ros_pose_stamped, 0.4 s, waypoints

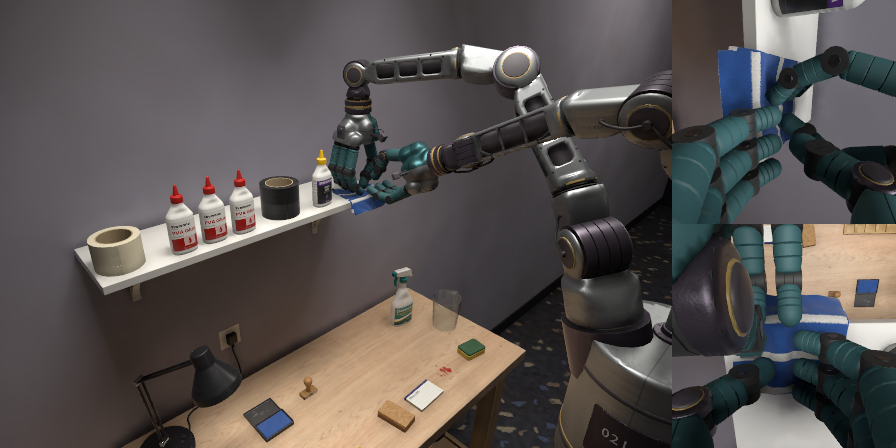R 131 -910 1600, 0 1 -100, 100 0 0, 20, tips 0 -25 231, 37 23 234, 0 23 234, -37 23 234. L 101 -837 1620, 3 -88 -46, 2 -46 89, 8, tips 0 21 232, 37 -15 235, 0 -15 235, -37 -15 235. Camera 1111 103 2103, -60 -68 -42, -75 66 -1
right_pose: {position: {x: 0.1312, y: -0.9104, z: 1.6005}, orientation: {x: -0.709, y: -0.705, z: -0.002, w: 0.002}}
right_gripper: {position: 0.0195}
right_thumb: {thumb_x: 0.0000, thumb_y: -0.0251, thumb_z: 0.2312}
right_index: {index_x: 0.0368, index_y: 0.0229, index_z: 0.2344}
right_middle: {middle_x: 0.0000, middle_y: 0.0228, middle_z: 0.2342}
right_ring: {ring_x: -0.0368, ring_y: 0.0228, ring_z: 0.2341}
left_pose: {position: {x: 0.1011, y: -0.8374, z: 1.6199}, orientation: {x: 0.856, y: 0.016, z: 0.009, w: 0.517}}
left_gripper: {position: 0.0078}
left_thumb: {thumb_x: 0.0000, thumb_y: 0.0210, thumb_z: 0.2318}
left_index: {index_x: 0.0368, index_y: -0.0154, index_z: 0.2346}
left_middle: {middle_x: 0.0000, middle_y: -0.0151, middle_z: 0.2346}
left_ring: {ring_x: -0.0368, ring_y: -0.0153, ring_z: 0.2348}

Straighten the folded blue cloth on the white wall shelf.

right_pose: {position: {x: 0.1309, y: -0.9119, z: 1.5971}, orientation: {x: -0.709, y: -0.705, z: -0.002, w: 0.004}}
right_gripper: {position: 0.0214}
right_thumb: {thumb_x: 0.0000, thumb_y: -0.0267, thumb_z: 0.2320}
right_index: {index_x: 0.0369, index_y: 0.0231, index_z: 0.2345}
right_middle: {middle_x: 0.0000, middle_y: 0.0230, middle_z: 0.2335}
right_ring: {ring_x: -0.0369, ring_y: 0.0235, ring_z: 0.2345}
left_pose: {position: {x: 0.1016, y: -0.8398, z: 1.6195}, orientation: {x: 0.855, y: 0.016, z: 0.010, w: 0.518}}
left_gripper: {position: 0.0074}
left_thumb: {thumb_x: 0.0000, thumb_y: 0.0202, thumb_z: 0.2317}
left_index: {index_x: 0.0369, index_y: -0.0162, index_z: 0.2346}
left_middle: {middle_x: 0.0000, middle_y: -0.0151, middle_z: 0.2341}
left_ring: {ring_x: -0.0369, ring_y: -0.0154, ring_z: 0.2347}
